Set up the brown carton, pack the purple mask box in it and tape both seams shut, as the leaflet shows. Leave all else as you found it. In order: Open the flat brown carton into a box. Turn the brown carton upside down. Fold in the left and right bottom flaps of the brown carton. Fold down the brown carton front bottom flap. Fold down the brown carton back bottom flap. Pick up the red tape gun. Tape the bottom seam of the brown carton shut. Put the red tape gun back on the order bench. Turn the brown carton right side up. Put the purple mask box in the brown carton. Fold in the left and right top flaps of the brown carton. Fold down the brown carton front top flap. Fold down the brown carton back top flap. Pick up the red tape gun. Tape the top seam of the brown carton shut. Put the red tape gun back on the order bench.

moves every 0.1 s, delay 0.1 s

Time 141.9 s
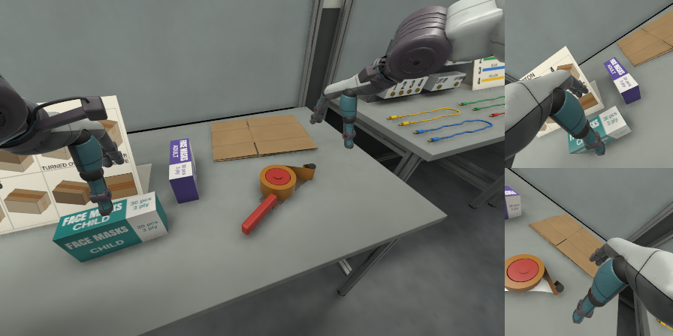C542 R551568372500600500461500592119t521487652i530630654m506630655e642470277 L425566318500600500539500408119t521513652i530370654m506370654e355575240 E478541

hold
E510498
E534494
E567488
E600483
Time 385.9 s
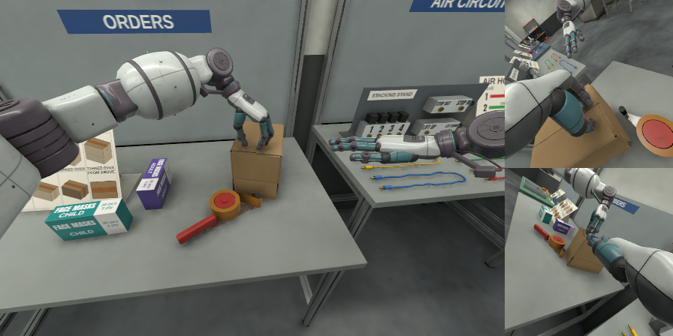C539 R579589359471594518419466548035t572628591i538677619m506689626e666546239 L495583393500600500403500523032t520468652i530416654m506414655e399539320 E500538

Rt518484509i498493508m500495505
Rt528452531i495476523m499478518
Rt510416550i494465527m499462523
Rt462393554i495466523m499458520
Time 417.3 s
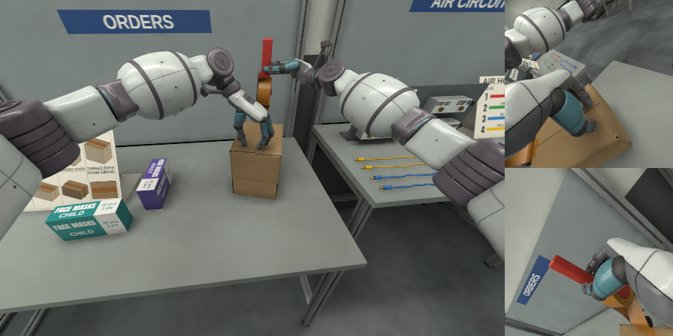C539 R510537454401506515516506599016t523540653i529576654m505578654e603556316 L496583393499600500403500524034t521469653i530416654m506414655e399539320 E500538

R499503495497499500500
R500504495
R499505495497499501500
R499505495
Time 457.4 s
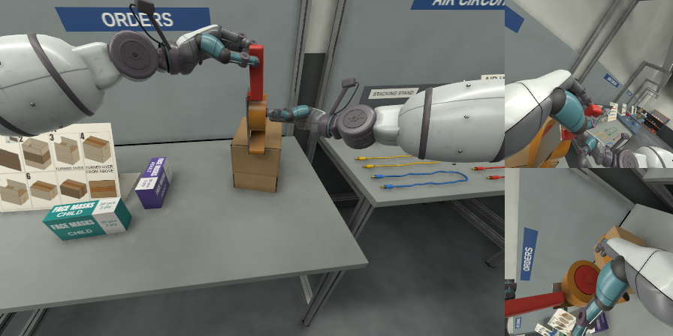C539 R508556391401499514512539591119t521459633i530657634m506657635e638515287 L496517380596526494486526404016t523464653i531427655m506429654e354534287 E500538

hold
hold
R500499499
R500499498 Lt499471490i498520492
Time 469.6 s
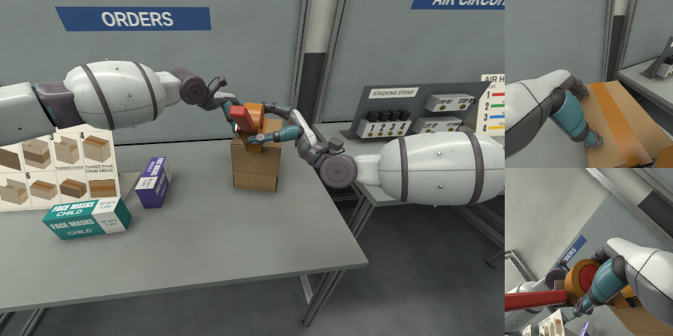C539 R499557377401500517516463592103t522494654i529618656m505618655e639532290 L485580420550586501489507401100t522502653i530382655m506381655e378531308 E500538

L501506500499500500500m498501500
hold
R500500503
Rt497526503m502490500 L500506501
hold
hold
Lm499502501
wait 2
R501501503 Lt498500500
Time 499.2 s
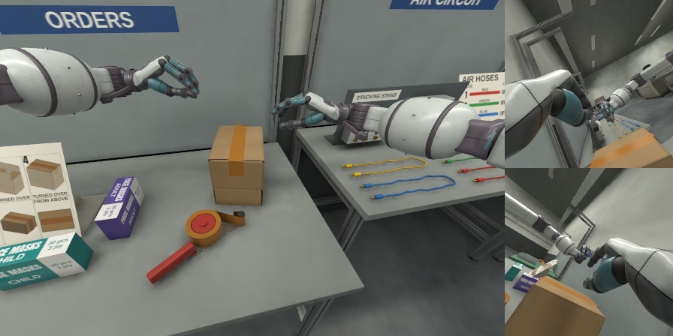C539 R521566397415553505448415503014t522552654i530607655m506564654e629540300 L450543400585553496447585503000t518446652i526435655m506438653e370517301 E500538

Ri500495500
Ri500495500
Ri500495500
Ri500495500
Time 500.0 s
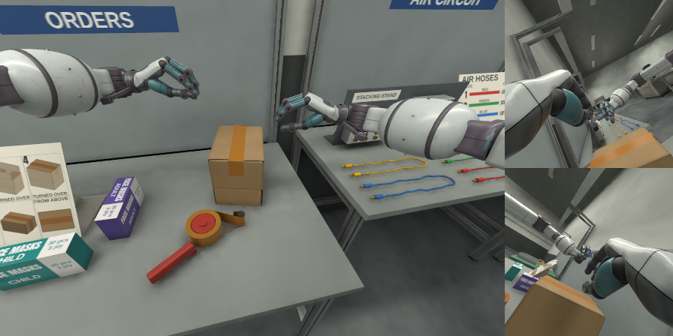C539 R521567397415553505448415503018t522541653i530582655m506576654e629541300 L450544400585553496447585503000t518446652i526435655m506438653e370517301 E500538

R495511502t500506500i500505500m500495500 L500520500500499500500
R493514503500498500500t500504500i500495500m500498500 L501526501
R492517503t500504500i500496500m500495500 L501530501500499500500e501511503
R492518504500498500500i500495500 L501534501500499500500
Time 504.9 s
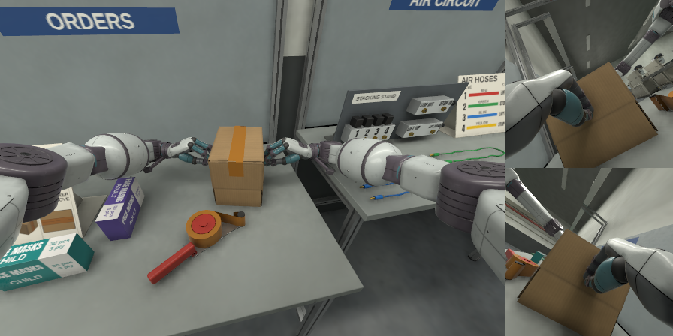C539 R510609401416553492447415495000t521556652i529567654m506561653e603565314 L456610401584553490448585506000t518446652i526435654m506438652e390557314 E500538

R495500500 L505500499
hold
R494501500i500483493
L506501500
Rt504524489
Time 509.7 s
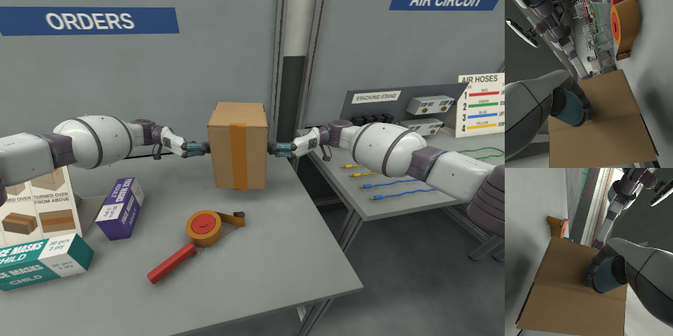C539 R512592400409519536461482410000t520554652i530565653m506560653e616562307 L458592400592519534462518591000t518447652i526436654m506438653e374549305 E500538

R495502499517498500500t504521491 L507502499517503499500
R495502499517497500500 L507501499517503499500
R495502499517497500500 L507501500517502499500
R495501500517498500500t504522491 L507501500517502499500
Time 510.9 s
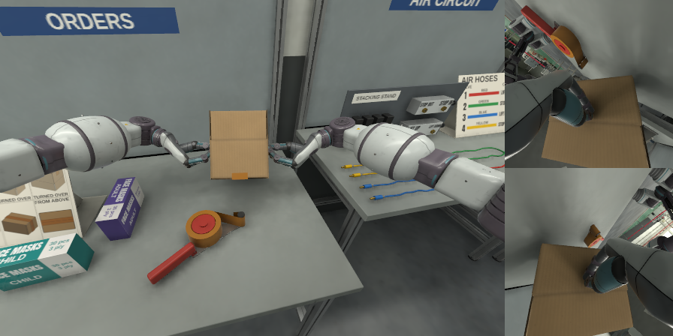C539 R513593399406495533469547417000t520554652i530565653m506560653e620565303 L459594400595495531471453583000t518447652i526436654m506438653e369551301 E500538

R495501499517498499500 L507499499517502501500
R495501499516498499500 L507500499517501501500
R495501499516498499500 L507501499516502500500
R494503499516498498500 L507502499516502500500
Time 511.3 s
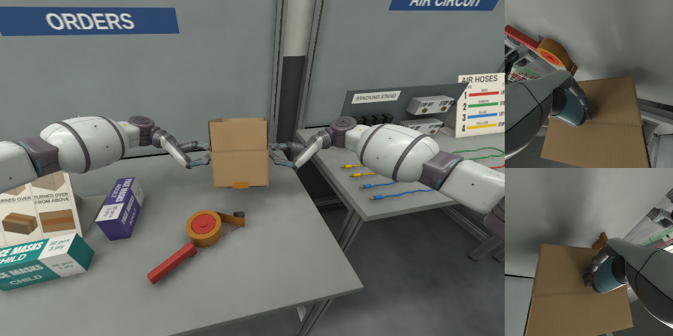C539 R513594399405489528472568432000t520554652i530565653m506560653e622566301 L459594399596489526474432568000t518447652i526436654m506438653e366551299 E500538

R494505499516499498500 L507504500516501501500
R495505499515499499500 L507505499515501501500
R495506499515499499500 L508505498515502501500
R495506499515499498500 L507506499515501501500
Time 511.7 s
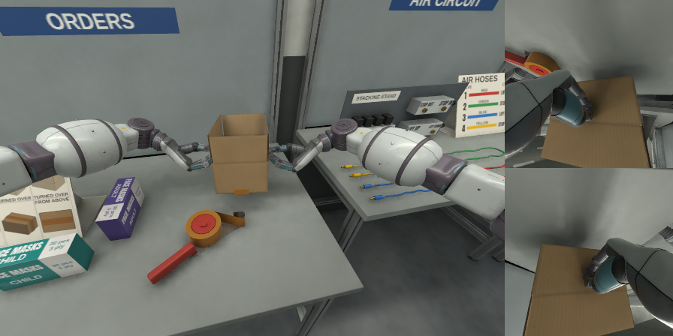C539 R513596399404486523475582448000t520554652i530565654m506560653e624567299 L460596399597486521476418552000t518447652i526436654m506438653e364553296 E500538

R494506499515499498500 L507506499515501501500
R494505499515499499500 L507505499515501501500
R495506498514499499500 L507505499514501501500
R495506498514499499500 L508505498514501501500
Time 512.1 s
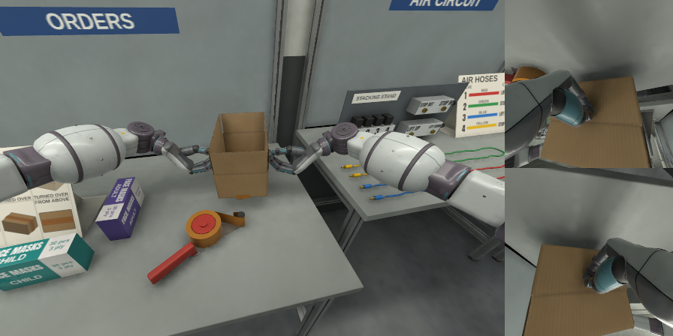C539 R514599399403484519478591465000t520554652i530565654m506560653e626569297 L460599399597484517479409536000t518447652i526436654m506438653e362555294 E500538

R495506498513499499500 L508505498514501501500
R494506498513500498500 L507505498513501501500
R494506498513500498500 L507506499513500501500
R494506498512499499500 L507505498513500500500
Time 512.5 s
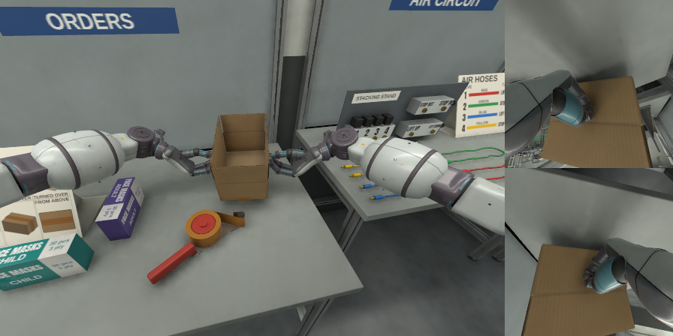C539 R514602398403483515481597483000t520554652i530565654m506560653e628572294 L460602398598483513481403518000t518447652i526436654m506438653e360558291 E500538

R494506498512499499500 L507505498512501500500
R494505499511500499500 L507505498511501501500
R495503499507500499500 L507503499
R494500498503500500500 L507501498503500500500
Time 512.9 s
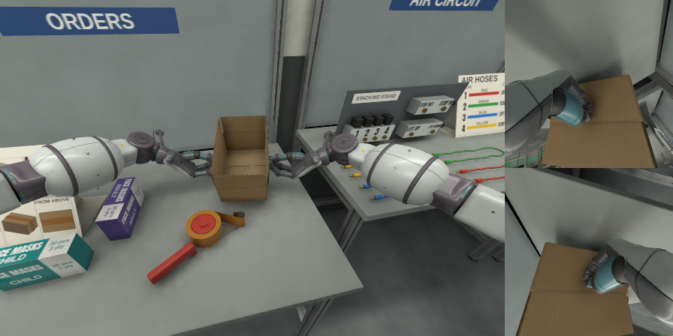C539 R514605398402483512483599500000t520555652i530565654m506560653e629574292 L460605398598483510483401500000t518447652i526436654m506438653e358561289 E500538

hold
hold
hold
hold
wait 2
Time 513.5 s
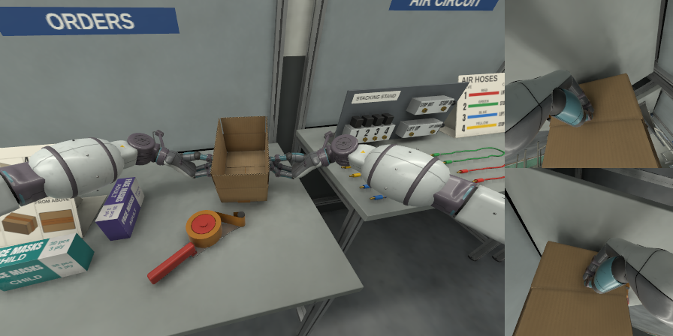C539 R514605397402483512483599502000t520555652i530565654m506560652e630574291 L461605398598483510483401498000t518447652i526436654m506438652e357561288 E500538

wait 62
R494499499499499501500 L506499499499501499500
R495499499496499501500 L506499499496501500500
R495499500493500500500 L505499500492500500500
R495500500490500500500 L505500500490500500500
R495502499489499501500 L505503499489501500500
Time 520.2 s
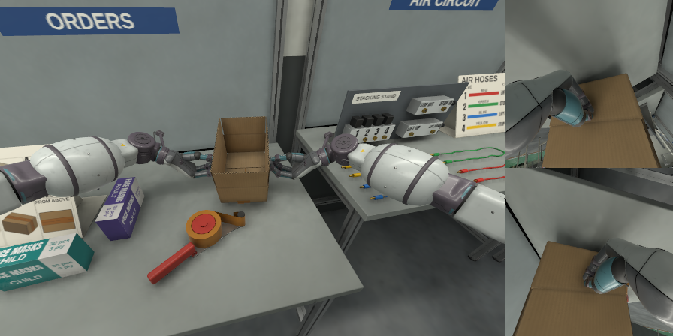C539 R514605397402483512483598498000t520555652i530565654m506560653e629574292 L461605398598484510483401502000t518447652i526436654m506438653e358560289 E500538

R495505499488499501500 L505504500488501500500
R495507500489500500500 L506505500489501500500
R495508500490500500500t504521491 L506507499490501499500
R495508499491499501500 L505508499491500499500
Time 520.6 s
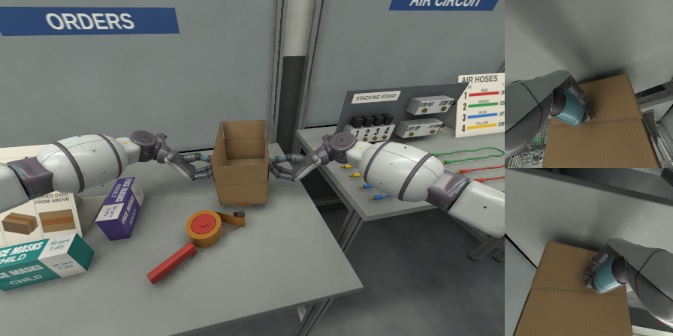C539 R514607398402486516483596480000t520555652i530565654m506560653e627573294 L461607398598486513484404520000t518447652i526436654m506438653e361560292 E500538

R495508499493499501500t504522491 L505509499493500500500
R495507499496500500500 L505507500496501500500
R495506500t504521491 L506506500
R495505500 L506504500
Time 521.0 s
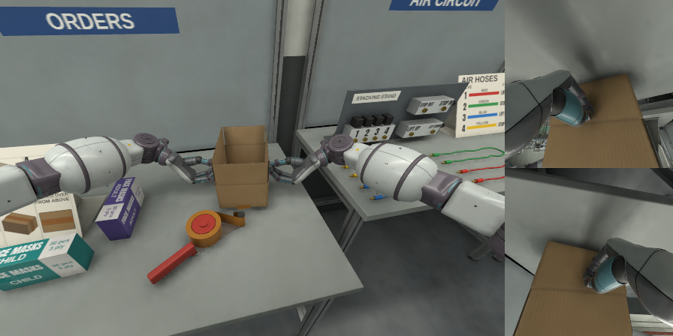C539 R514611398402487517483594470000t520555652i530565654m506560653e625574295 L461611398598487515483406530000t518447652i526436654m506438653e363561294 E500538

R495504499 L505503499
R495502499 L505501499
R495501499 L505501499
R495501499
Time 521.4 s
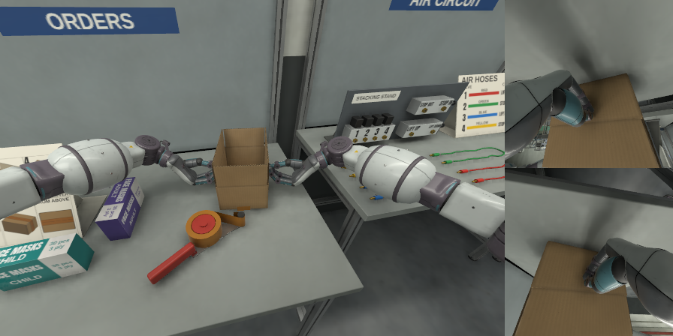C539 R514613398402487517483594470000t520555652i530565654m506560653e625575295 L461613398598487515483406531000t518447652i526436654m506438653e364562294 E500538

R495501500 L505501500
hold
R494500500
hold
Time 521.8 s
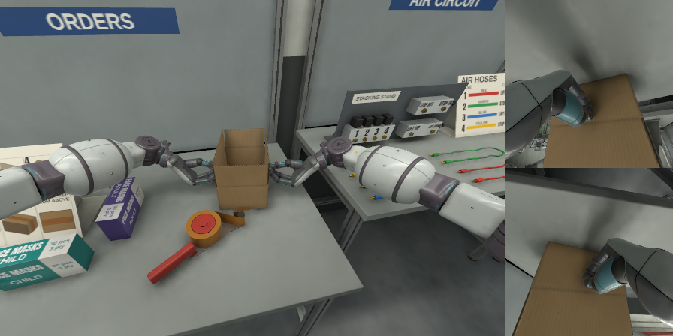C539 R514614398402487517483594470000t521555652i530566654m506560652e624575296 L461614398598487515483406530000t518447652i526436654m506438653e364563294 E500538

Rt504522491
hold
hold
Rt504521491
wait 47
R497499499 L502500499
R500498499 L499499499
R506497500 L493498500
R512496500 L487495500
R515492500498501500500 L485488499499499500500
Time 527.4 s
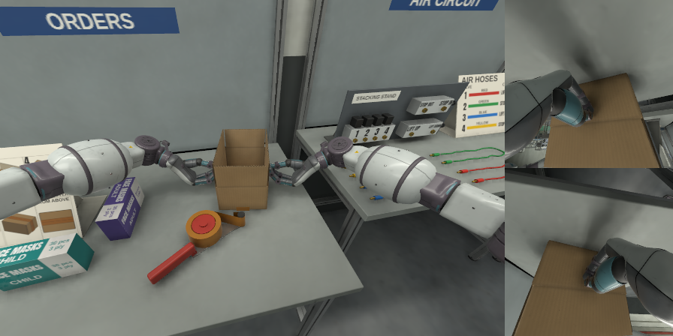C539 R514613397402487517483594470000t521555652i530566654m506561653e625575295 L460613398598487514483406531000t518447652i526436654m506438653e363562294 E500538

R515488499496502500500 L488480499497498501500
R512480498493504499500 L493469499495497502500
R508475497490506499500 L498460499493496503500t506475489m501505497
R503469498487508499500 L501457498491495503500t505486494i503511495m500497499
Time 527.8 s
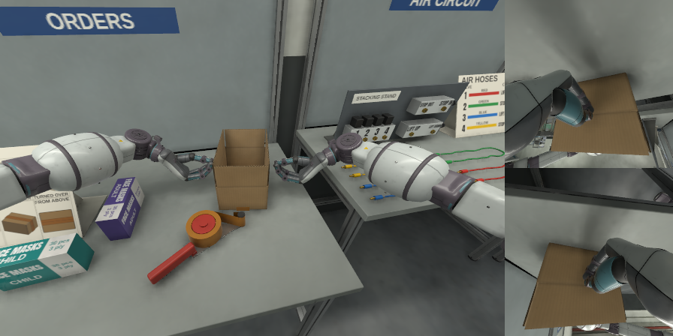C539 R521608397403489521482592465000t521555652i530566654m506561653e629572293 L455605398598489518483407534000t518447652i526436654m506438653e360558291 E500538

R500469499486509498500 L501458498489494504500t504508500i502492500m500484502e493470498
R497470499485509498500 L499463499488494504500t503523502i501480500m500478502
R498474499485509498500 L497469499488493504500t503522502i501482501m500483502
R499477500486509498500 L495477499488493504500t501519501i501483500m500487500
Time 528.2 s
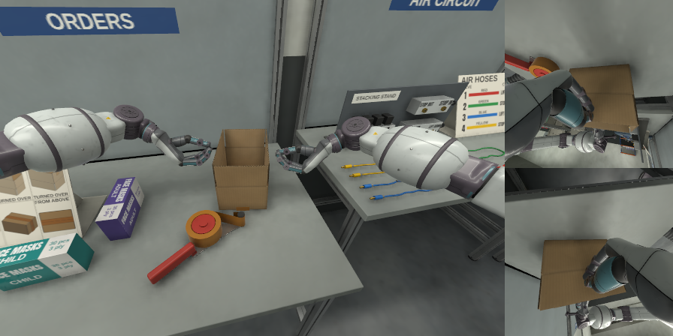C539 R522597397406496533479585452000t521555652i530566654m506561653e633563292 L455590398596496526485412544000t520448651i529432654m506429653e356546290 E500538

R500480500487508499500 L492480499488492504500t500509500i502492500m500494500
R501483500488508499500e503482502 L490484499488492504500i501496500
R502485502489508499500 L488487498488492505500e496481496
R502488503489507499500 L487491498487492505500
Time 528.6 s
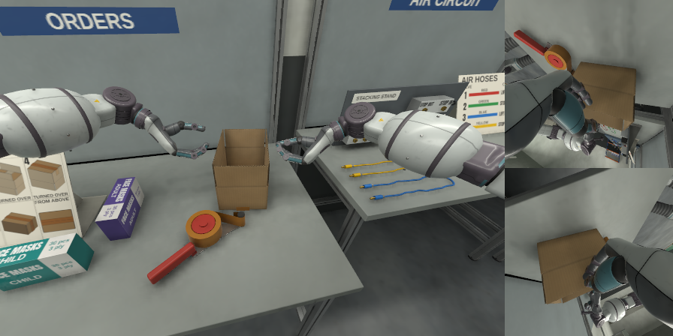C539 R521588398411506545474574439000t521555652i530566654m506561653e634556293 L452581398593507537483420558038t522471653i530412654m506413654e354539288 E500538

R502490503489507499500 L487493497487491504500t500501500i500499500m500499500
R502492503490507499500 L486496497488491504500t500504500i500496500m500495500
R502494503490507499500 L485497496488491505500t500508500i500492500m500492500
R502495504490508499500 L486497494488490505500t500510500i500490500m500490500
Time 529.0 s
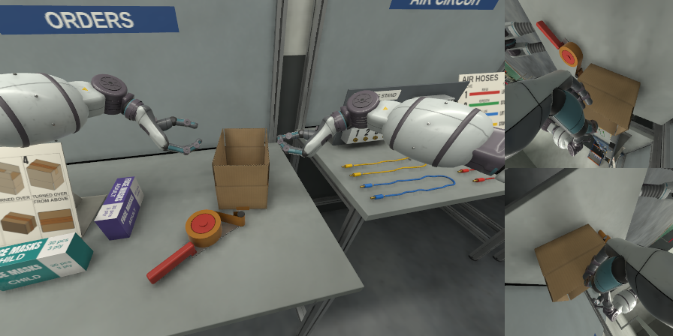C539 R523582399418516554467563430000t521555652i530566654m506561653e635550293 L445577396585523547479432570042t521473653i530411655m506411654e352532286 E500538

R502496504490508499500 L487497493488490504500t500511500i500489500m500489500
R502496504490508499500 L486498493488490504500t500511500i500489500m500489500
R502496505490508499500 L486498494489490504500t500512500i500489500m500489500
R501496506490508499500e498495501 L486499493489490504500t500512500i500489500m500489500e496488493
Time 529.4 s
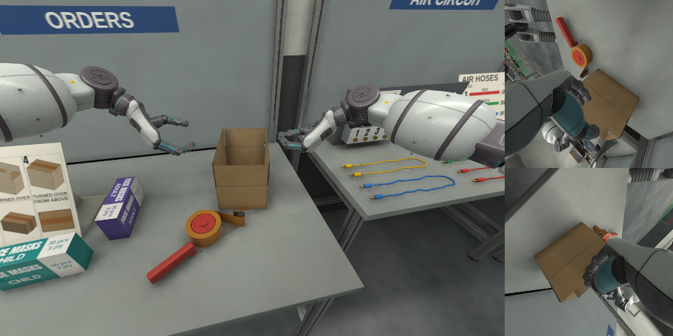C539 R524581401425526560459553426000t521555652i530566654m506561653e634546294 L439576394576537554472444578067t521486653i530398655m506398654e350527282 E500538

R500497506490508499500e496488505 L486499492489490504500t500512500i500489500m500489500
R500497506490508499500 L487499491489490504500t500510500i500491500m500490500
R499496506490508499500 L487500490489490504500m500494500
R498495506490509500500 L487498491489490504500
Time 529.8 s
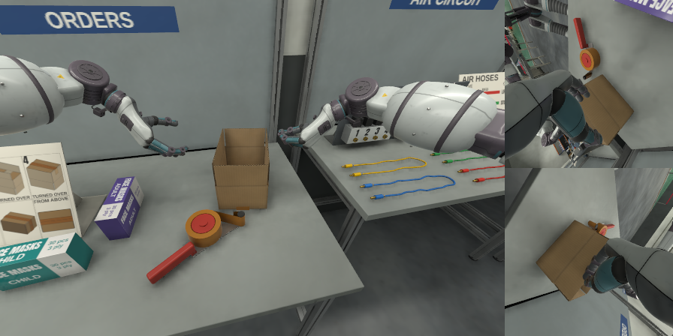C539 R525580404433536564451543424000t521555652i530566654m506561653e633542296 L432576391565550558462455581096t521500653i530384655m506384654e348523279 E500538

R498496507489509500500 L487500490489490504500e496490492
R498495507489509499500 L487500490490490504500
R498494508489509499500 L487499490491489503500
R497498507489510500500 L487502488490489503500
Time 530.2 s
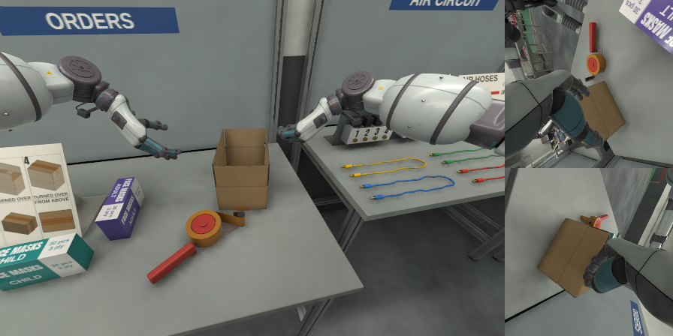C539 R524579407441547566441531426000t521555652i530566654m506561653e630538299 L426577387553562558452465580101t521503653i530382655m505381654e346520275 E500538

R497496508490510500500 L486500489490489503500
R497495508490510500500 L487501489490489504500
R496495507489510500500 L487502489490489504500
R496496508489510500500 L487502489490488503500e497491492
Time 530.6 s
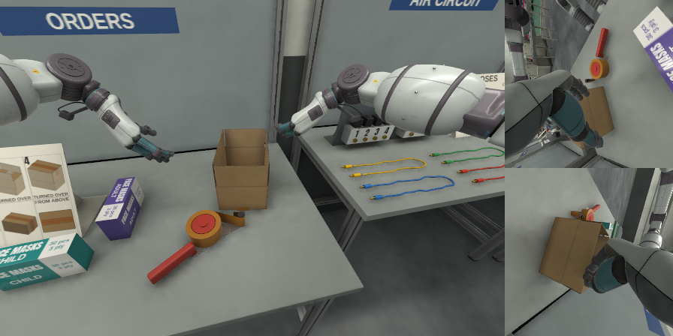C539 R524578410451558566431520431000t521555652i530566654m506561653e627534302 L420578382540572557440473576101t521503653i530382655m505381654e344518271 E500538

R497496509490510500500 L486502489491488503500
R496497508490510500500 L487502489491488504500
R496495508490510500500 L487502490491488504500
R497498507490510501500 L487503490491488503500
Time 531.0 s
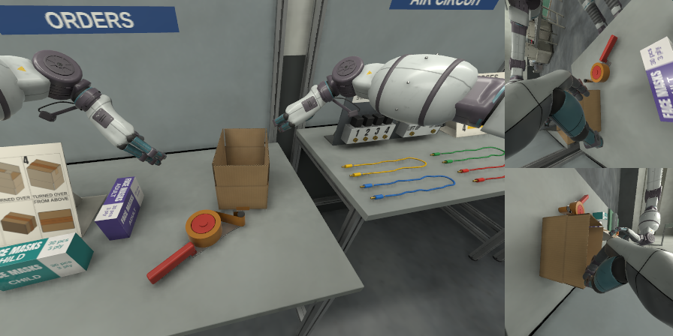C539 R522576413460568562421510439000t521555652i530566654m506561653e622530305 L414579377526581552429480567101t521503653i530382655m505381654e342515267 E500538

R496497508490510501500 L487504490491488503500
R497498508490511501500 L487504490491488503500e495502492
R496497508491511501500 L487504490491488503500e495506493
R497497508491511501500 L487505490491487503500
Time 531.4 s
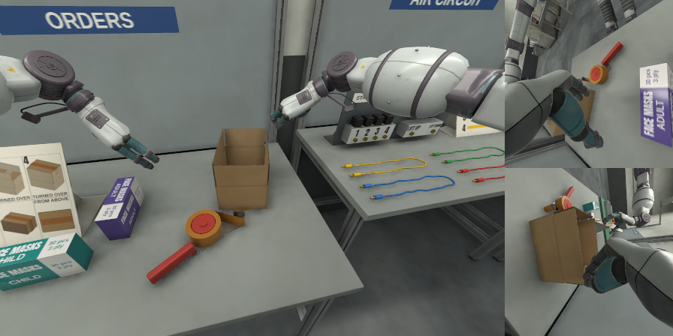C539 R521576416469576556413500451000t521555652i530566654m506561653e618526307 L408581372514588545418485556101t521503653i530382655m505381654e340515264 E500538

R497499508491510501500 L488505490492487503500
R498497508491511502500 L488505491492487502500
R497498507491511502500 L489507491492487502500e495506493
R497498508492511502500 L489507491492487502500
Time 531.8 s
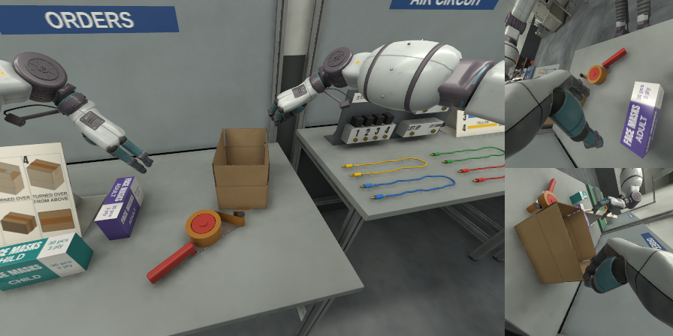C539 R520574419475582551407494464000t521555652i530566654m506561653e614523310 L403582368504593536411487543101t521503653i530382655m505381654e338515261 E500538

R497498508492511502500 L488508491493487503500e495507493
R498500507491511501500 L488509492493487503500
R498499507492511501500 L489509492493486502500
R498499508492510502500 L490509493493486502500
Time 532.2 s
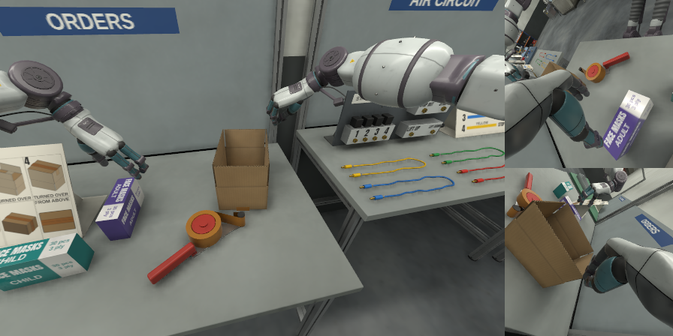C539 R519575422480588543403487481000t521555652i530566654m506561653e610521312 L397587364494597525404488526101t521503653i530382655m505381654e336519258 E500538

R498500507492510502500 L490510492493486502500
R498498508492511502500 L490510493494487502500
R498499507492511502500 L491510493494487502500e496509493
R498499506493509501500e490492504 L492509493494488501500
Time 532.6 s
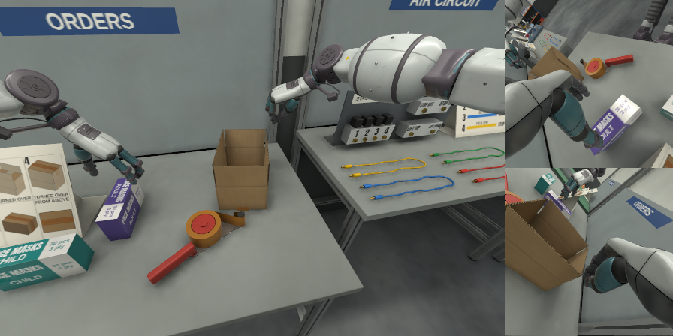C539 R518575425485593533401483500000t521555652i530566654m506561653e606518313 L392592360487598512401486505101t521503653i530382655m505381654e335520255 E500538

R498500505493508501500 L493508494495490501500
R498497506495507501500 L494505497496491501500
R500502504495506501500 L495507496496492501500
R499501503496505501500 L496506497497494501500
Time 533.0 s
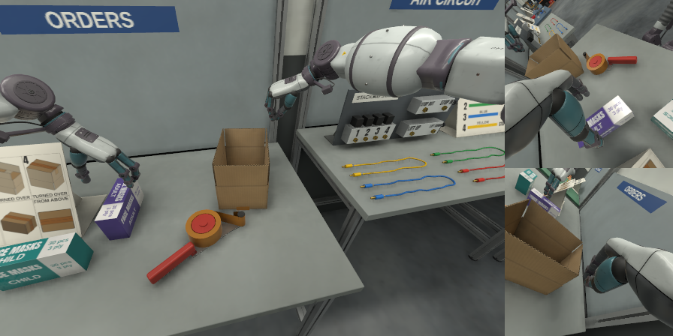C539 R518573427486596526402482513000t521555652i530566654m506561653e603515315 L389594357484599503402485492101t521503653i530382655m505381654e334521253 E500538

R499500503497504501500 L497504498498496501500
R500500502498503500500 L498502498499497501500
R500500501 L499501499
L499501499500499500500
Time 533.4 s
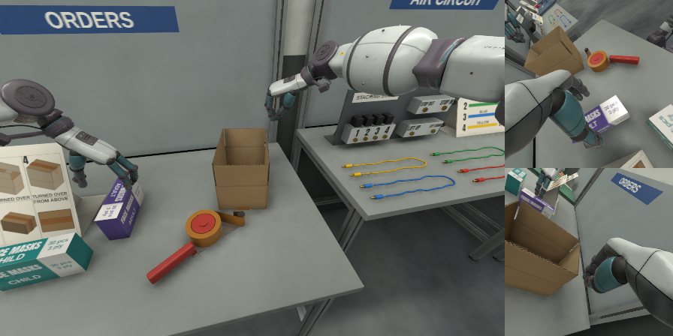C539 R517574428487597522404482521000t521555652i530566654m506561653e601514315 L387596355483599498403483484101t521503653i530382655m505381654e334522253 E500538

hold
L500500500
hold
hold
hold
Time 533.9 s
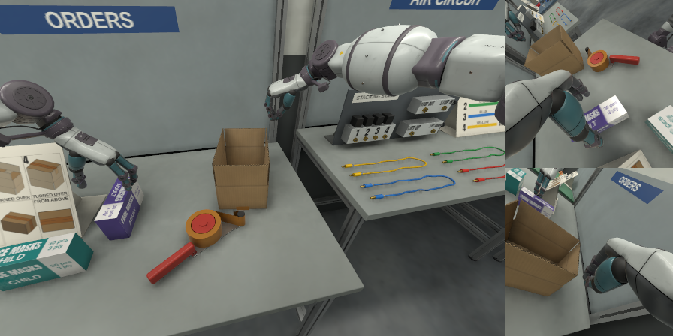C539 R517574428487597521404483521000t521555652i530566654m506561653e601514316 L387596355483598497403483483101t521503653i530382655m505381654e334522252 E500538

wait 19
L500503500t500498500i500502500m500503500
L501508500i500501500m500501500
L501514500t500489501i499507501m500504500
L502518501t500499500i500502500m500502500
L502521502t500495500i500503500m500503500
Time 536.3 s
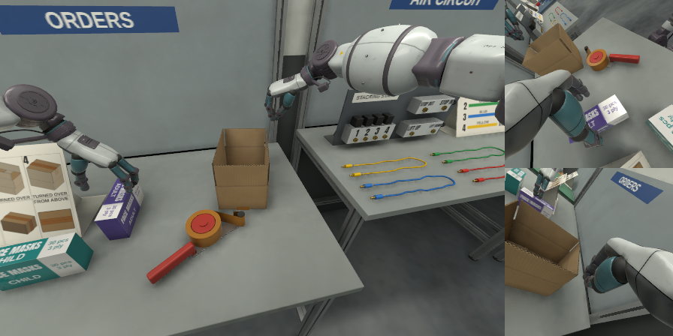C539 R517574428487597521404483521000t521555652i530566654m506561653e601514316 L387599355483598497403483483095t521500654i530384655m506383654e334523253 E500538

L502522501t500489500i500507500m500505500
L501521501500499500500t500500499i500500499m500503500
L501520500t500501500i500500499
L500519500
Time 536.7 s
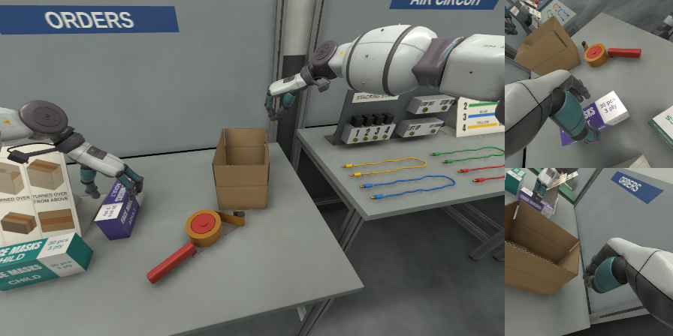C539 R517574428487597521404483521000t521555652i530566654m506561653e601514315 L388608356483598497403482482081t521491654i530391655m506388654e334525255 E500538

L500518499
L500514500
L500511500
L500508500
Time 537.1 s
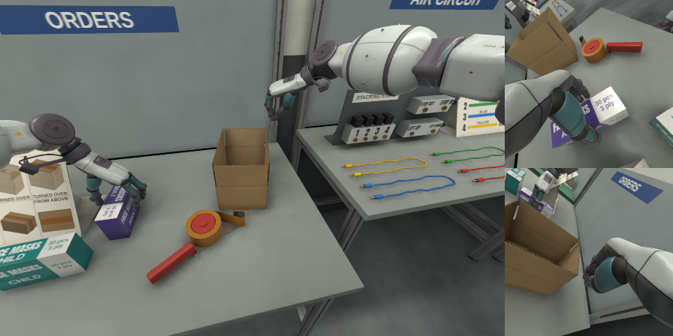C539 R517574428487597521404483521000t521555652i530566654m506561653e601514316 L388615356483598497403483482087t521495654i530388654m506388654e335527256 E500538

L500505500
L500502501
hold
L500500500
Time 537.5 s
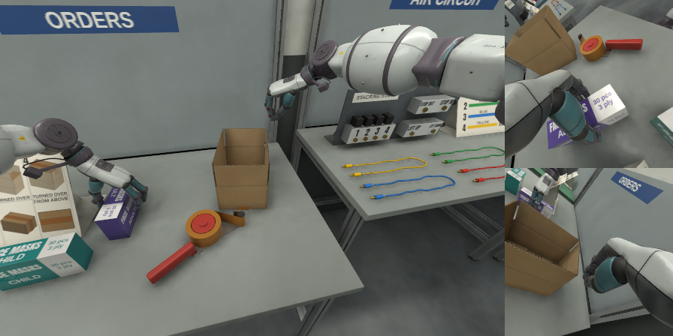C539 R517574428487597521404483521000t521555652i530566654m506561653e601514316 L388618356483598497403483482086t521495654i530388654m506388654e335528257 E500538

Lt500501499i500504500m500502500
Lt500498499i500507500m500505500
Lt500497500i500507501
Lt500495500i500507500m500505500
Lt500494500i500506500m500505500
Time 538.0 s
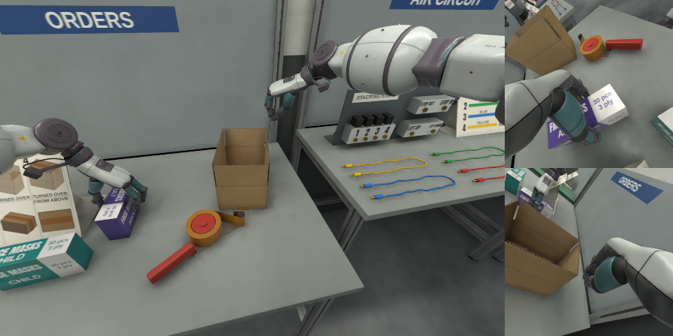C539 R517574428487597521404483521000t521555652i530566654m506561653e601514316 L388618356483598497403483482080t521494653i530394654m506392654e335528256 E500538

Li500505500m500505500
Lt500495500i500505500m500505500
Lt500495500i500505500m500505500
Lt500495500i500505500m500505500
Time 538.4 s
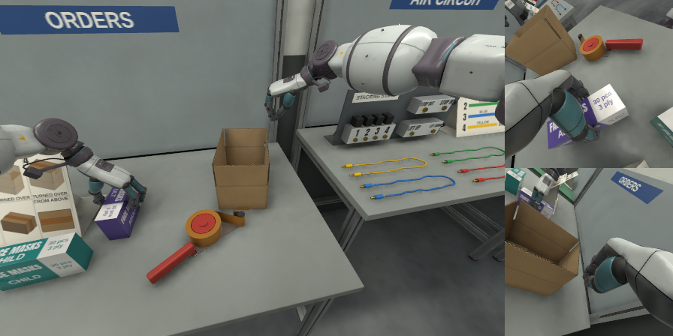C539 R517574428487597521404483521000t521555652i530566654m506561653e601514316 L388618356483598497403483482069t521488653i530400654m506397655e335528256 E500538

Lt500501500i500505500m500505500
Lt500502500i500505500m500505500
Li500499500m500505500
Li500498500m500505500
